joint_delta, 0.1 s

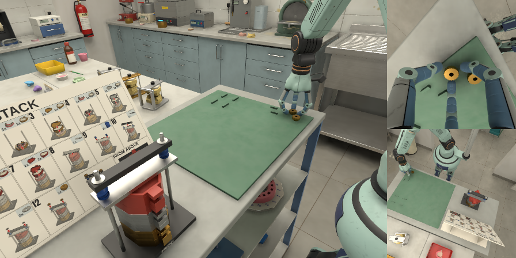R joints 37 22 117 7 36 -153, 333 -258 26, 0 0 -100, -34 94 0, 38, tips 0 -27 147, 23 13 147, -23 14 146. Torso joints 280. Base. Camera 49 588 476, 59 -61 -53, -74 -67 -5

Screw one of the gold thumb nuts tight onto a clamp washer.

R500503500501497499499i500500500m500499500 B500500500
